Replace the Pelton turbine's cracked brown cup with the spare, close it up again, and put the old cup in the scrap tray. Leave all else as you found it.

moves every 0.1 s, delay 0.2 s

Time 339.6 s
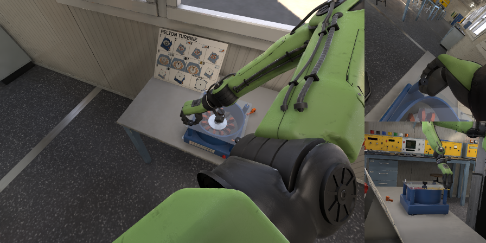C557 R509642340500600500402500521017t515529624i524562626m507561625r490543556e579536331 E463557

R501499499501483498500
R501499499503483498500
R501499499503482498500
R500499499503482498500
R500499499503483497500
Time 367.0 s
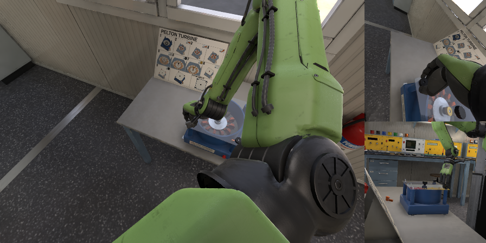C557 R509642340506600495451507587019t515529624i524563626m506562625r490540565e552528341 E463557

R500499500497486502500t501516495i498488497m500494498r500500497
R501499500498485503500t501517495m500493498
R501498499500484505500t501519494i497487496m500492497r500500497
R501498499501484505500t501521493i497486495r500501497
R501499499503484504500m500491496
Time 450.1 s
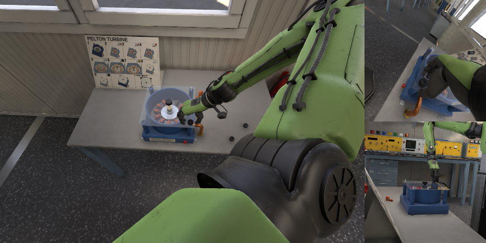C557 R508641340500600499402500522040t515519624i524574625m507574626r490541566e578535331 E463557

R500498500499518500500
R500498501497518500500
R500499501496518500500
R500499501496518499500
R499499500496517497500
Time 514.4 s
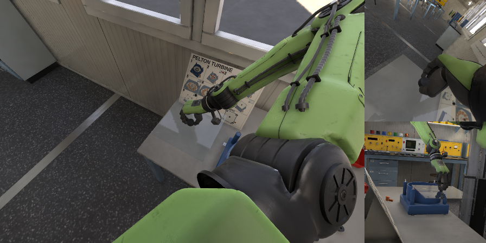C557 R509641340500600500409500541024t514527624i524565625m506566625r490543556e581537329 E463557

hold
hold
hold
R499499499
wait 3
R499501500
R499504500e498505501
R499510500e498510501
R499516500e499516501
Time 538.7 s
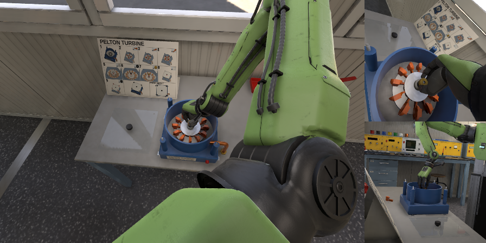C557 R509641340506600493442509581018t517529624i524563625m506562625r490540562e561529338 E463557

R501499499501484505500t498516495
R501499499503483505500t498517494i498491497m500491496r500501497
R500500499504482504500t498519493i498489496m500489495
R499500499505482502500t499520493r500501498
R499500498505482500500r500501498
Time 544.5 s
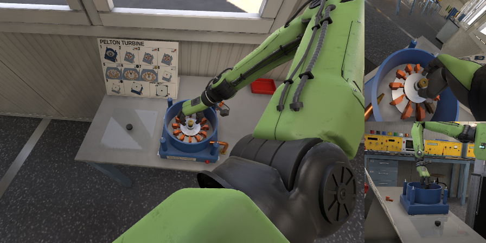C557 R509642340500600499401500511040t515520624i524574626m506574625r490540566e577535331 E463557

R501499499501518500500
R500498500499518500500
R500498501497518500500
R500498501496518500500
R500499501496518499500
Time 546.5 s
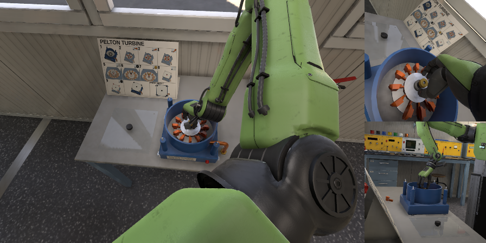C557 R509641340504600497459504591040t515520624i524574626m506574625r490540566e546528343 E463557

Rt500504500i500494500m500496500
Rt500504500i500494500m500496500
Ri500494500m500496500
Rt500504500i500494500m500496500
Rt500501500i500499499m500496500
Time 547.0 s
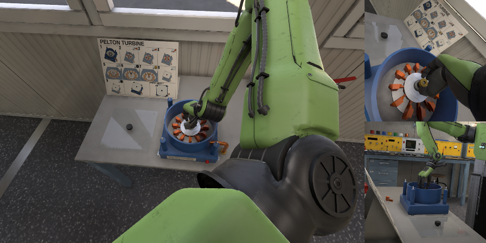C557 R509641340504600497459504591024t515526624i524564626m506567625r490540566e546528343 E463557

R500500500499499500500t500499500i500499499m500496500
R500500500498495499500m500495500
R500500500497490499500t500505499i499497499m500499499
R500499500496487499500t501513497i499493498m500496498r500500498
R501499500496486500500t502520494i498491497m500493496r500500497
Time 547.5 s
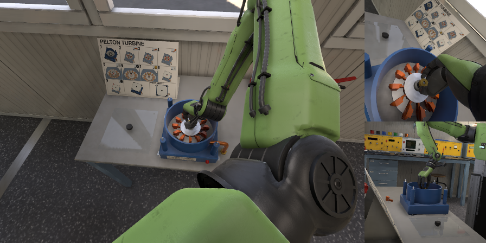C557 R509641341505600496455506589022t515526624i524563625m506562626r490540566e550528342 E463557

R501499500497485502500t501515496i499492498m500494498
R500499500498484503500t500515496i499491498m500493498r500500497
R501499500499484504500t500516495i498490497m500492497r500500497
R501499500501484505500t500519494i498489496m500491496
R500499499503483505500i498488496r500500497
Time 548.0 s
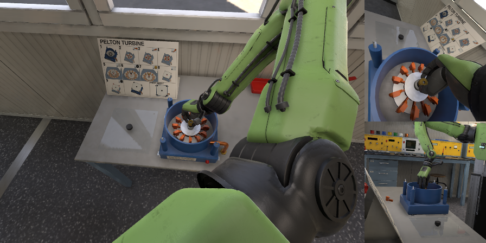C557 R509641340504600492432509573018t516529624i524562626m506562625r490540562e569531335 E463557

R500500499504483504500
R500500499505482502500t499519494r500501497
R499501498505482500500
R499501499503482499500
R499502500502482500500t500515495i498490496m499492496r500501499
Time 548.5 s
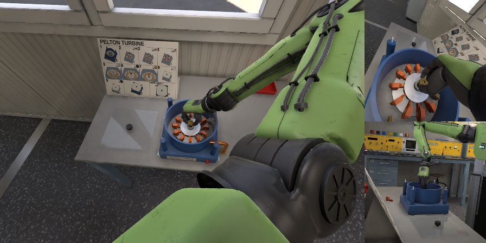C557 R509641340500600497414501551017t516530624i525562626m506562625r490541558e580537329 E463557

R500502501500482501500t500512496i498492497m500493497r500501499
R501501501498482501500t501515495i498492497m500493497r500501499
R501500501498481500500t501518494i498491497m500493497r500501499
R501500500500481499500t501520494i498489497m499491497
R500499500502481499500t501516495i498491497m500493497
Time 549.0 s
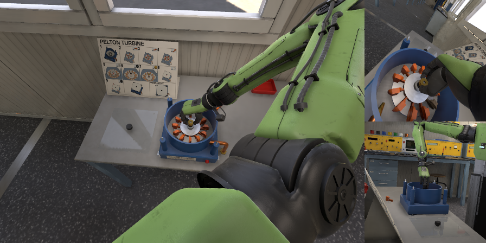C557 R509641340500600500402500520017t515529624i524561625m506562625r490542556e578536331 E463557

R500499499503482498500t501518495i498489497m500491497
R500499499503482497500t500512497i498491497m500494497
R500499499503482497500t500514496i498490497m500492497
R500499499503482497500t500512497i498491497m500493497
R500499499502483497500t500515496i498490497
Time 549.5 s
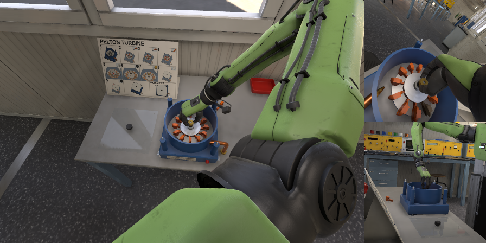C557 R510641339503600503402503483018t515530624i524562625m506562625r490543556e569530335 E463557

R500499499502483497500t501517495i498489496m500492496
R500499499502483498500t502519494i498488496m499490496
R500499499501484498500
R500499500500485498500
R500500500500485498500
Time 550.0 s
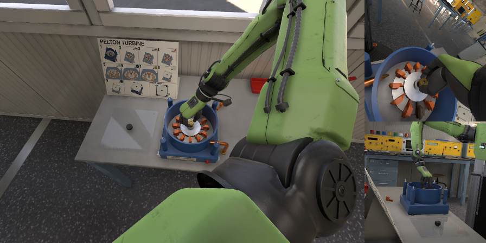C557 R510641339505600509412508453017t515530624i525562625m506563625r490543556e558526339 E463557

R499500500500485498500
R499500500500486498500
R499500500499488499500
R500500500500493499500
hold
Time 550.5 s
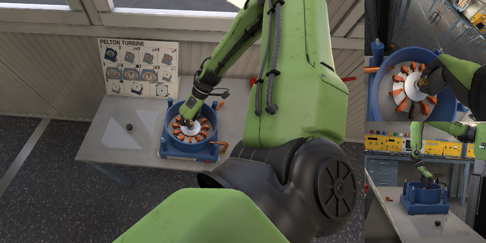C557 R510641339505599510428511431017t515530624i525561625m505562625r490543556e548524341 E463557

Rt501517494i497490496m501492496
R500500500500500500500t501519494i497489496m501491496
hold
Rt501514496i498491497m500493497
Rt501505499i500497499m500497499
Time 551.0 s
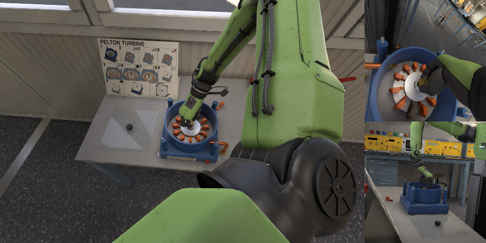C557 R510641339505599510431511428017t515530624i524562625m506563625r490543556e547524341 E463557

Rt500499500i500501500m500501500
Rt501498500i500502500m500502500
Rt501497500i500503500m500503500
Rt501496500i500504500m500504500
Rt500492500i500511500m500510500r500498504
Ri500509500m500508500r500499505
Rr500499506
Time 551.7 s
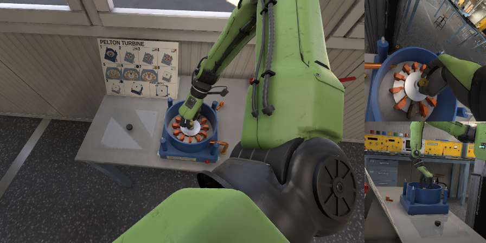C557 R510641339505599510431511428027t515525624i524566625m506567625r490543556e547524341 E463557

Rr500499506
R499500500500501500500i499500500
R499500500500505501500r500499503
R500499500501510501500
R501499499500514501500r500500501
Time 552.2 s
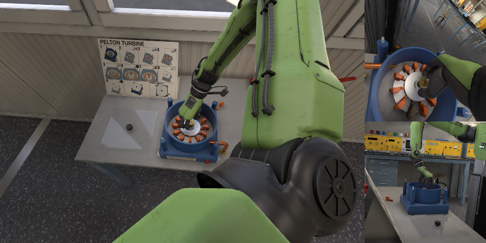C557 R510641339506599510431511429040t515519624i524574625m506574625r490541564e547524341 E463557

R500500499500515501500
R500501500500515502500
R500500500500515502500
R500499500499516502500
R500499500499517502500
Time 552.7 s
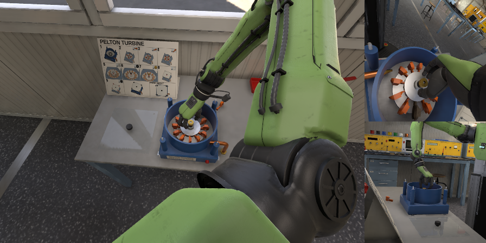C557 R510641339506599509414509449040t515519624i523574625m506574625r490540566e558526339 E463557

R500500501498517503500
R500501500498517503500
R500501501498517502500
R500500501497518502500
R500500500497518503500
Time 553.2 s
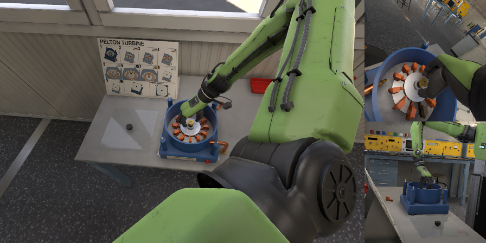C557 R510641339503600504403504477040t515519624i523574625m506574625r490540566e568530335 E463557

R500501500497518503500
R500501501498518502500
R500502501499518501500
R499501500501519500500
R499500499502519499500
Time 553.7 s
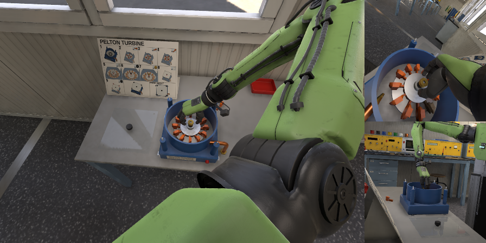C557 R509641340500600499401500511040t515519624i523574625m506574625r490540566e577535331 E463557

R500499499501518499500
R500498499499518500500
R500498500497518500500
R500498501496518500500
R500499501496517499500
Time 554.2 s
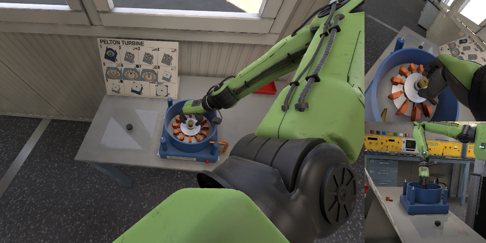C557 R509641340500600499410500544040t515519624i523574625m506574625r490540566e580537330 E463557

R500499501496517498500
R500500500497517496500
R499500500498517495500
R498500500500516495500
R498501500501516496500
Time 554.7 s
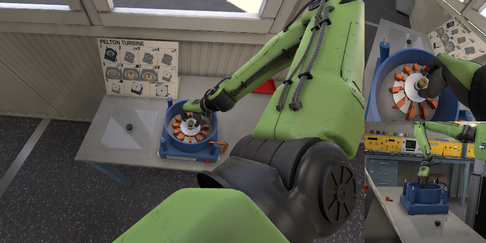C557 R509641340502600492428507569040t515519624i523574625m506574625r490540566e569531335 E463557

R499501499503515497500
R499500499504514499500
R500500499504514500500
R500501499503512501500
R500501499502507501500
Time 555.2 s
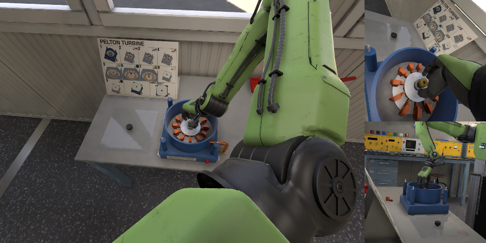C557 R509641340505600495451507587040t515519624i523574625m506574625r490540566e550528342 E463557

hold
hold
R500500500500500500500t500504500i500496500m500496500
Rt500505500i500495500m500495500
Rt500505500i500495500m500495500
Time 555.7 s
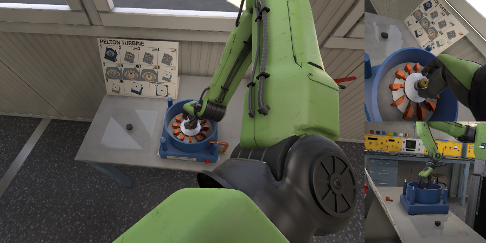C557 R508641340504600497459504591040t515519624i523574625m506574625r490540566e546528343 E463557

Rt500504500i500495500m501495500
Rt500504500i500495500m501495500
Rt500504500i500495500m500495500
Rt500504500i500495500m500495500
Rt500505500i500495500m500495500
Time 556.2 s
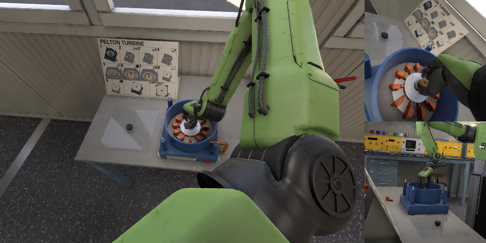C557 R508641340504600497459504591024t515526624i523566625m507566625r490540566e546528343 E463557

Rt500501500i500499500m500499500
R500500500498495499500t501509498i500497499m500496498r500500499
R501500500497490498500t502517494i499493497m499493496r500500497
R501499501496487499500t502522492i499490496m499490495
R500499501496486500500r500500497
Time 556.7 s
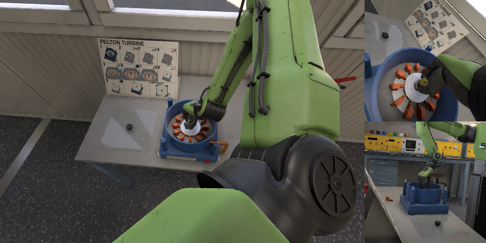C557 R509641340505600495454506589020t515528625i524562625m506563625r490541565e550528342 E463557

R501498501497485502500i498489497m500490496r500500497
R501498500498484503500
R501498500499484505500t499520494r500500497
R500498500501483505500
R500499500503483504500i498488496r500501497
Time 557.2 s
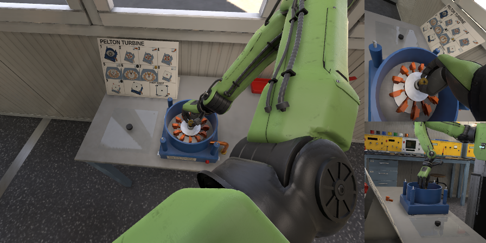C557 R509641340504600492432509573017t518531624i524563626m506562625r490541560e570532335 E463557

R500499499504483503500
R499499499505482502500t498519493m500489496r500501498
R499500499505482501500
R499501500503482500500
R498501500502482500500t498519493r500501499
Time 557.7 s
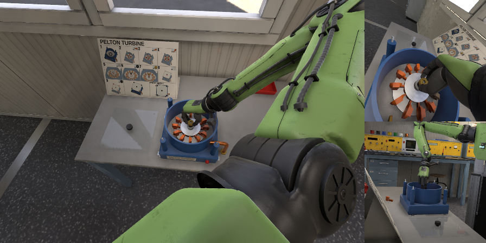C557 R509641340500600498412501548017t517531624i524563626m506563625r490542557e581538329 E463557

R499501501500481500500
R500500501498481501500
R500500501499481500500
R500499501500482499500
R500499500502482498500
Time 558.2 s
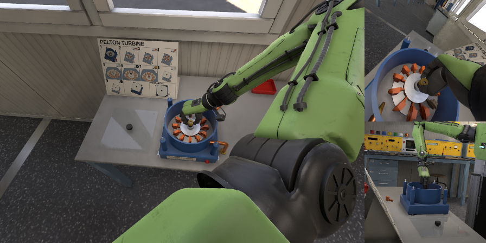C557 R509642340500600499401500516017t515530624i524561625m507562625r490543556e577535331 E463557

R500499500503482498500
R500499499503482498500
R500498499503482498500
R500498500502482497500
R500499500502482497500
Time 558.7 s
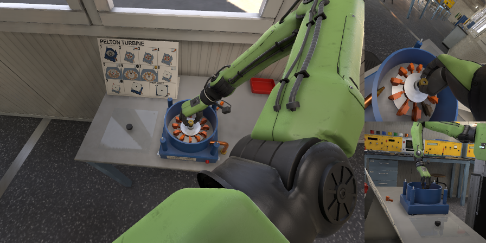C557 R510641339502600503401503486017t515530624i524561625m507563626r490543556e571531334 E463557

R499499500502483497500
R499499500502484497500
R500499500501484497500
R500499500501484498500t501520493
R499499500501485498500
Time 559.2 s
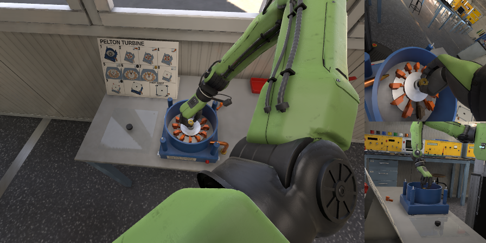C557 R510641339505600508412508453017t514530624i524562625m507563626r490543556e558526339 E463557

R500499500500486498500
R499499500500486498500
R499500500500487499500
R500499500500492499500
hold
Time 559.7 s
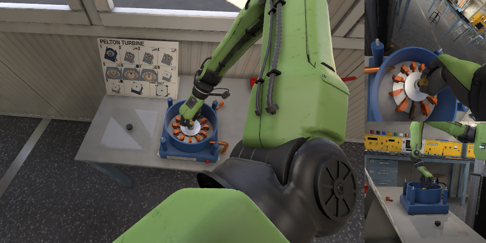C557 R510641339505599509426510433017t515530624i524562625m507563626r490543556e550524341 E463557

hold
hold
Rt501510497i499495498m500494497
Rt501500500i500500501m500499500
Rt500498500i500501500m500501500
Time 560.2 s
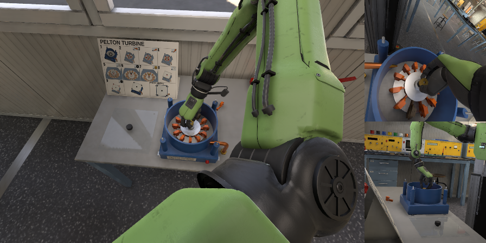C557 R510641339505599510431510428018t515530624i524562625m507563626r490543556e547524341 E463557

Rt500497500i500502500m500502500
Rt500497500i500503499m500504500
Rt500493500i500509500m500508500r500499502
Rt500493500i499510500m500509499r500499505
Rm500506499r500499506
Rr500499506
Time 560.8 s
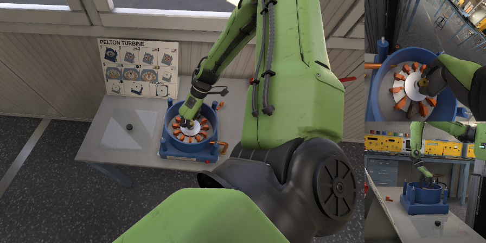C557 R510641339505599510431511428032t515523624i525569626m507570626r490542557e547524341 E463557

Rr500499505
R500500500500503500500r500499504
R500500500500508501500
R500500500501513501500
R500500499501514501500
